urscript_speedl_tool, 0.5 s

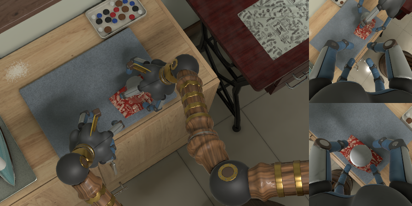R -25 1621 617, -49 86 11, 75 36 56, 105, tips 0 -62 179, 62 0 179, 0 63 179, -62 0 179. L -129 1505 433, 19 79 59, 84 -44 31, 63, tips 0 41 179, 40 0 179, 0 -41 179, -41 0 179. Camera 1713, 2 94 33, 100 -2 0

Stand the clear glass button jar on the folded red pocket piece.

speedl(in_tool([0.023, -0.016, -0.168, 0.00, 0.00, 0.00]), a=5) # right
rq_move(117) # right
set_thumb([0.000, 0.000, 0.000]) # right
set_index([0.000, 0.000, 0.000]) # right
set_middle([0.000, 0.000, 0.000]) # right
set_ring([0.000, 0.000, 0.000]) # right
speedl(in_tool([0.000, 0.000, 0.000, 0.00, 0.00, 0.00]), a=5) # left
rq_move(173) # left
set_thumb([0.000, 0.000, 0.000]) # left
set_index([0.000, 0.000, 0.000]) # left
set_middle([0.000, 0.000, 0.000]) # left
set_ring([0.000, 0.000, 0.000]) # left
